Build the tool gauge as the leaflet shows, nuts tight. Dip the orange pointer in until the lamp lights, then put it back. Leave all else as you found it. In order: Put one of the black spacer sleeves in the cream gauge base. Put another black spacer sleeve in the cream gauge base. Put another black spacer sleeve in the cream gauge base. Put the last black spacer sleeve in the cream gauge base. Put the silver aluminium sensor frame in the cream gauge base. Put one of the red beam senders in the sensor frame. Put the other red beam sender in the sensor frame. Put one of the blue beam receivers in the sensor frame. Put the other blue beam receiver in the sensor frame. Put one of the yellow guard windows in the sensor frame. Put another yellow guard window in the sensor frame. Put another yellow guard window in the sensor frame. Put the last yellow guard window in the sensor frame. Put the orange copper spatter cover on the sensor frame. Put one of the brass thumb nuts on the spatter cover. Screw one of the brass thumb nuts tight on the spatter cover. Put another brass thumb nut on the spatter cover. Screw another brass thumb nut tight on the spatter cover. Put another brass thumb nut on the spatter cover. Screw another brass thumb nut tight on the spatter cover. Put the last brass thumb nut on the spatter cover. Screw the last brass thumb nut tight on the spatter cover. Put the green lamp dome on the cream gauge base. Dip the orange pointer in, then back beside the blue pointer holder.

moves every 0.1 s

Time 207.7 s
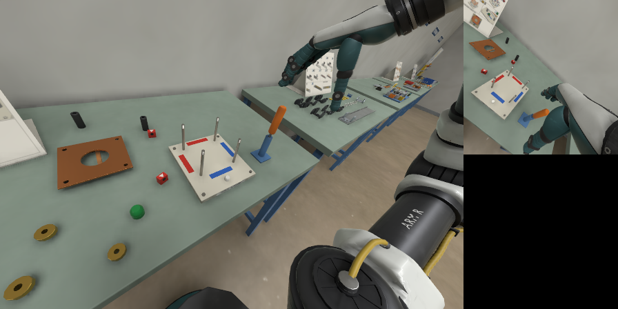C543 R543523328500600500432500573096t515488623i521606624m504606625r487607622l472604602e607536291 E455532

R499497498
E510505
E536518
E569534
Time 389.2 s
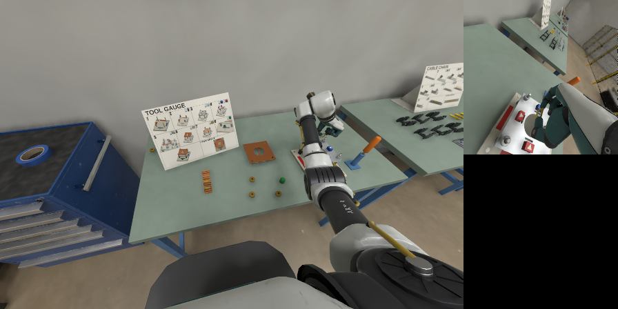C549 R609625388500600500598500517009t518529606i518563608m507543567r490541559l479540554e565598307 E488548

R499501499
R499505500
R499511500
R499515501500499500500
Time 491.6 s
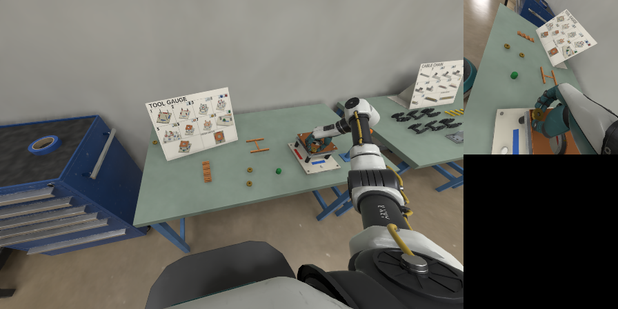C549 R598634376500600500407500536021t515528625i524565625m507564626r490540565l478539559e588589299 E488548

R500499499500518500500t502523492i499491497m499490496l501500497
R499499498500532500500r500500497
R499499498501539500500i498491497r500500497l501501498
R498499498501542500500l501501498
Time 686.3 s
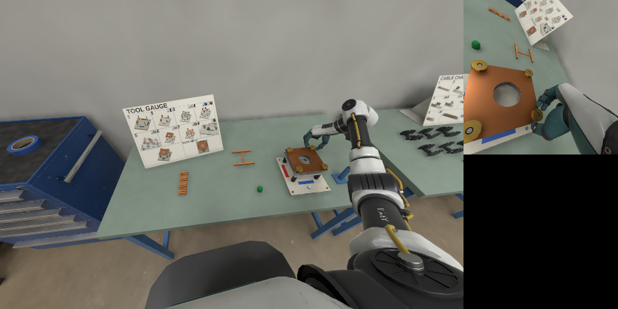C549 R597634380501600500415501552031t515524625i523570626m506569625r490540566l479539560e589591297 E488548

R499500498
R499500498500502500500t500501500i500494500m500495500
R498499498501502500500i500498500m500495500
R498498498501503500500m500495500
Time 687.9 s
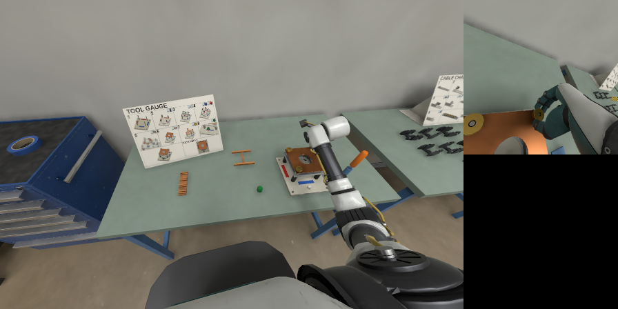C549 R597635380499600500550500587019t513529624i523562625m505562625r490541558l479540553e583611281 E488548

Rt507535485r500501499l500501499
hold
hold
R498498499500518500500t507535485i497480493r500501499l500501499
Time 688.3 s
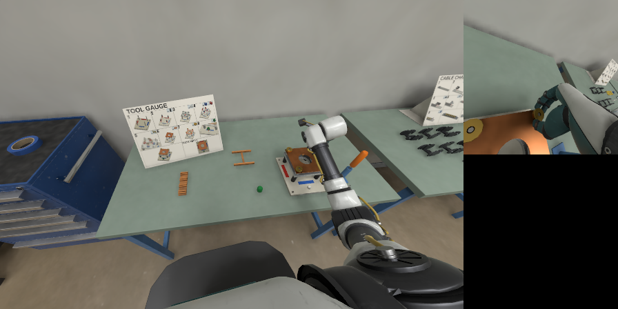C549 R597635380500600500552500585019t513529624i524563625m505562625r490541557l478541552e582612282 E488548

R498498499500532500500
R497497499500526500500
hold
R498498499499503500500
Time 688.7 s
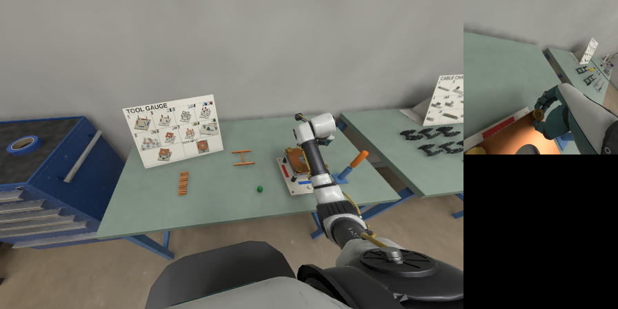C549 R597635380500600501576499566018t511529624i524562626m506563625r490542556l478542551e573613286 E488548

Rt510534485i497481492m500481491r499501499
hold
R498498499500500500500
R498498499500509500500
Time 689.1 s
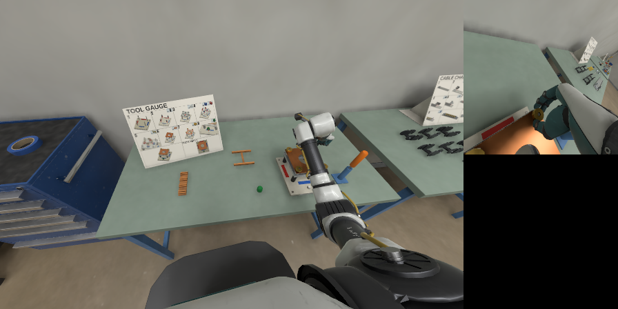C549 R597635380500600500576500565018t512529624i526561625m508563625r490543556l478542551e573613287 E488548

R498498499500526500500t510535485
R497498499500530500500
R497498500500519500500
Rt513535485i495481492
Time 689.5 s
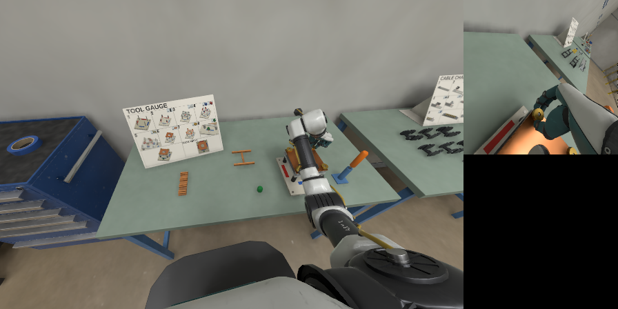C549 R597635380500600500592499539018t510529624i526561625m508563625r490543556l478542551e566612293 E488548

hold
hold
R497497500t511527490i496485494m498485493
R497496500t504510498i498495498m499495498
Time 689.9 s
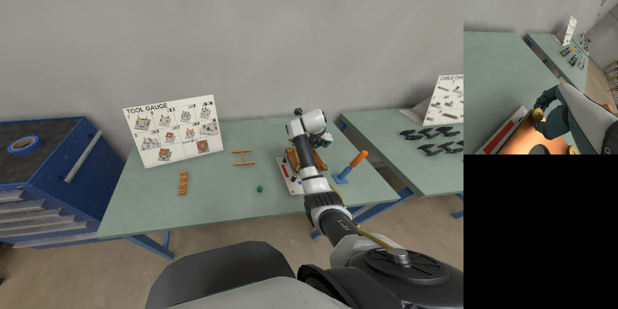C549 R597635380500600500592500538018t511529624i526561625m508563625r490543556l478542551e565612294 E488548

Rt500499500i500501500m500501500
R497494500t500497500i500503500m500503500
R498487499t501495500i500504500m500504500
R499479499t503491500i500510500m499508499r500498504l501498503
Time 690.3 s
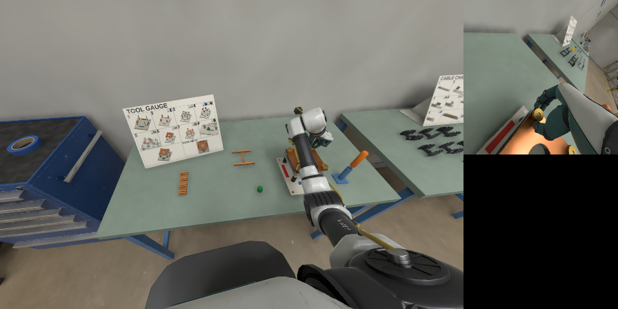C549 R597633380500600500592500538026t511526624i526565626m508568626r490543556l478542551e565612294 E488548

R500476498t503494500i499508500r500499503l500499503
R500477498t503498500i498505499m499503499r500498506l501498505
R500483499i498501500l500499503
R499487499i499500500m499499500
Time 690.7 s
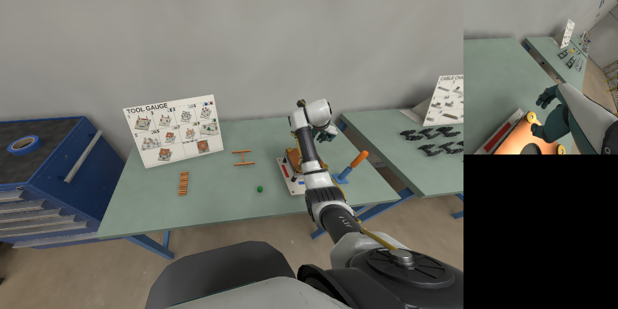C549 R597625380500600501592500538038t514520624i524573625m507573625r490540562l478540556e566609297 E488548

Rr500500502l500500502
Rr500500502
R500498499l501500502
Rr500500502
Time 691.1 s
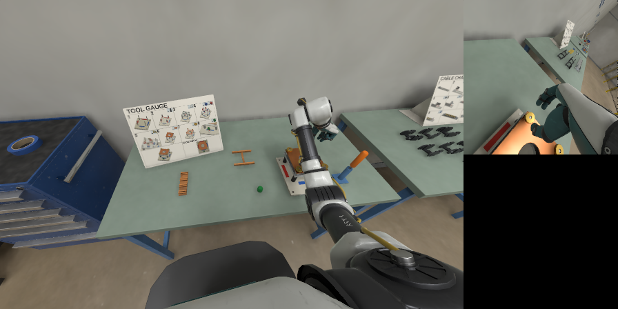C549 R597623380500600500592500538037t514521624i524573625m506573625r490540564l478539558e566609297 E488548

Rr500500502l501500501
Rl500500501
R499498499500499500500i500501500
R499499499500495500500
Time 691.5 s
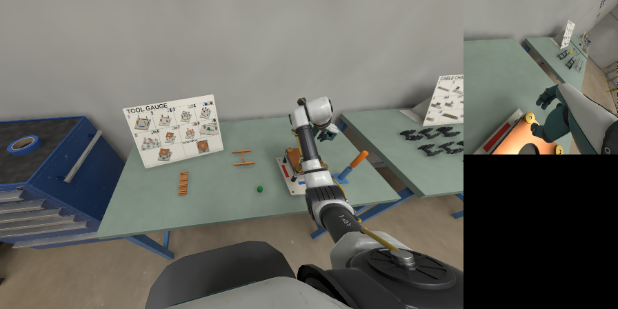C549 R597623380500600500592500539037t514521624i524573625m506573625r490540566l478539559e566609297 E488548

R499500499500491500500
R499501498500486500500
R499501498500482500500
R499501499500480500500
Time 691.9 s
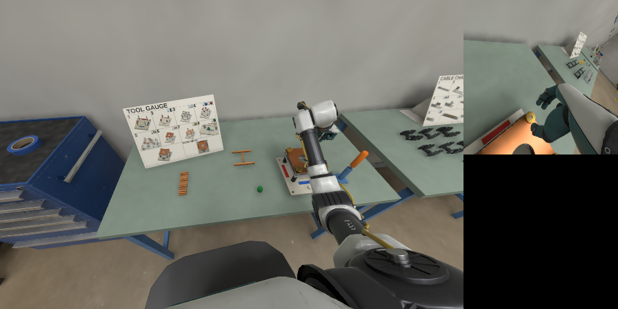C549 R597625380500600500582500558038t514521624i524574625m506573625r490540566l478539559e571610293 E488548

R499501499500480500500
R499501499501480500500
R499501499501480500500
R499501499500480501500
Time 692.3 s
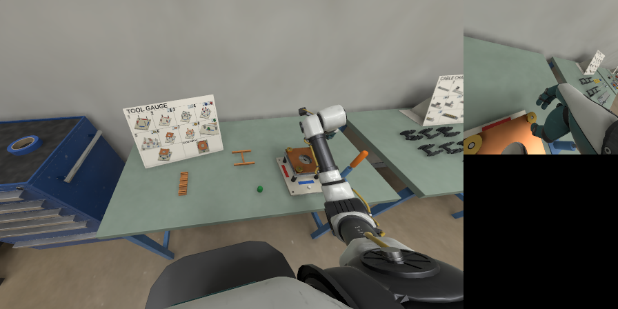C549 R597626380500600500563500578038t514521624i524574625m506573625r490540566l478539559e578610287 E488548

R499501499500480500500
R499502498500480500500
R499501499500480500500
R499501499500480501500
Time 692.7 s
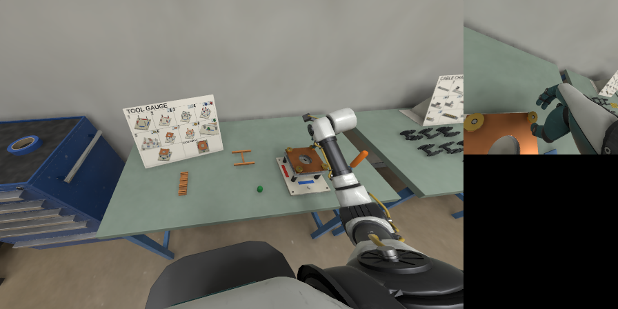C549 R597627380500600499538500593038t514521624i524574625m506573625r490540566l478539559e586608282 E488548

R499502499501480501500
R499502499501480500500
R499501499500481500500
R499501499500481500500
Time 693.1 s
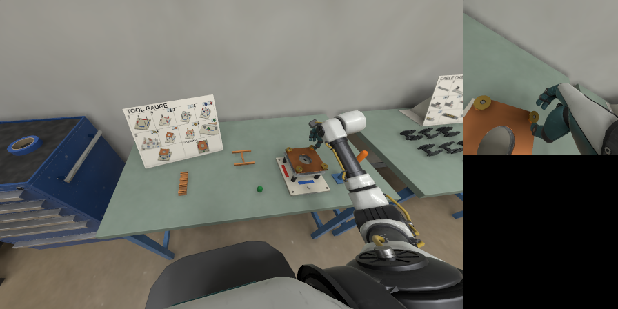C549 R597629380500600500511500599038t514521624i524574625m506573625r490540566l478539559e593604279 E488548

R499502499500482500500
R499504499500486500500
R500507499501490501500
R499509499
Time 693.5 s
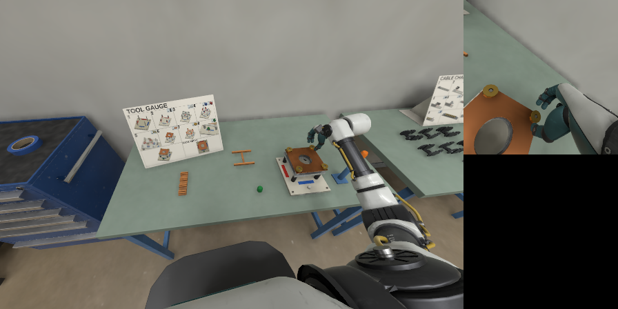C549 R597632380500600500493500600038t514521624i524574625m506573625r490540566l478539559e596601278 E488548

R499510499500499500500
R499506499
hold
hold
hold
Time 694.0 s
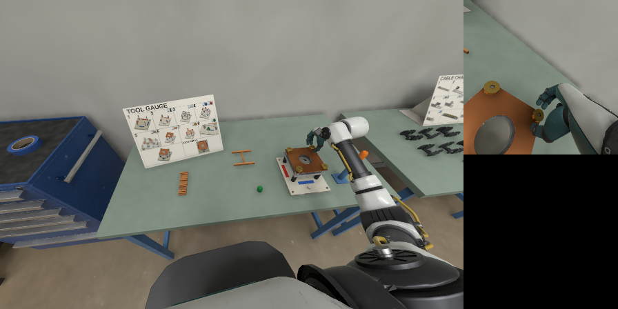C549 R597634380500600500493500600038t514521624i524574625m506573625r490540566l478539559e596602277 E488548

R499498500500497500500t501503500i500498500m500499500
R499498500500495500500t502514497i499493498m500493498r500500498l501500499
R499497500500498500500t501505500i500497500m500498500r501500500l501500500
R499498499500503500500t501515496i499492498m500493498r500500498l501500498
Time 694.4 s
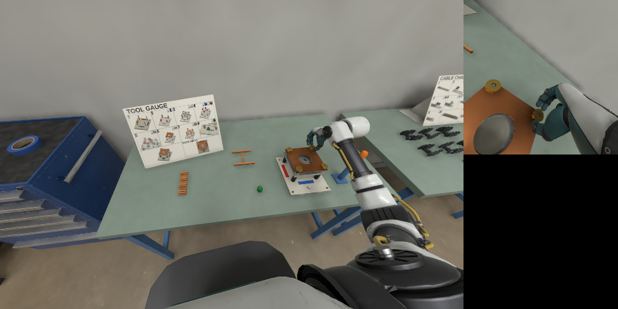C549 R597634380500600500489500599028t515526623i523569624m506568624r490540565l479539559e596602278 E488548

Rt502526491i499488497m499489496r500500497l500500497
R498498500t502524492i499490498m499490497l500500497
Rt500495502i501505502m500504503r500500502l500500502
Rt499493502i501506502m501506503r500501503l500499503
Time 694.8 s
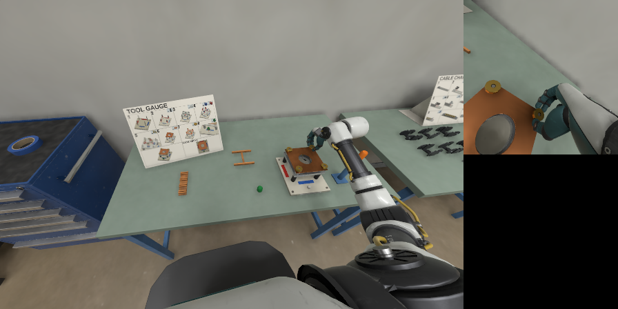C549 R597634380500600500492500600022t515528623i523565624m505566624r490540563l479539557e596602278 E488548

Rt499493501i501506501m501506502r500500502l500500502
R499499501t501514497i499494499m500494498
R499500501500501499500t503529491i498485496m499485495r500500497l501501498
R499499500501502499500t504539484i497481494m499481492l501500497
